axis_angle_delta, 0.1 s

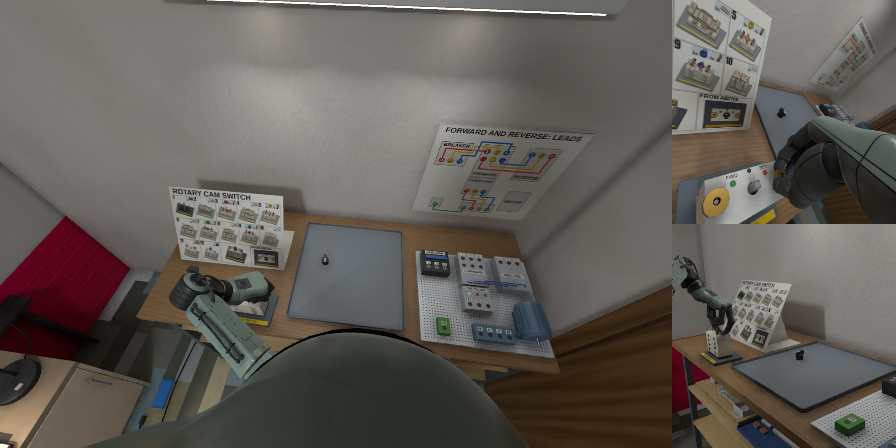R 399 338 108, 0 0 -100, 71 -70 0, 6, tips 19 45 147, 30 70 149, 8 71 148, -13 51 67. Base. Camera 102 16 952, 60 13 -79, 21 -98 0

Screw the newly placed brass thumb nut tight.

position: 0.2 -0.1 0.1; rotation: 0.00 0.00 -1.00 4.2; gripper: 0.0; thumb: 0.6 3.6 -1.8; index: -0.3 -1.6 -0.7; middle: -0.1 -1.4 -0.7; ring: 0.0 0.0 0.0
